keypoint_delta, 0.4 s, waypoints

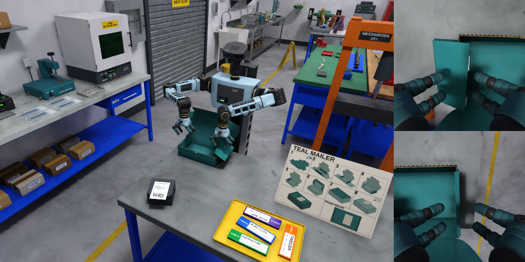R -62 841 1356, 0 100 0, -88 0 47, 44, tips 19 -31 114, 19 30 114, -19 30 114, -19 -30 114. L 160 842 1239, 0 100 0, -89 0 45, 44, tips 19 30 114, 19 -30 114, -19 -30 114, -19 30 114. Base. Camera 950, 1 51 86, 100 -2 0

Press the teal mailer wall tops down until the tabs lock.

R500508500497501503504501498t500500500i500500500m500501500r500499500 L513500494484496509492504504t500503502i500497502m500497503r500503502 B500500500
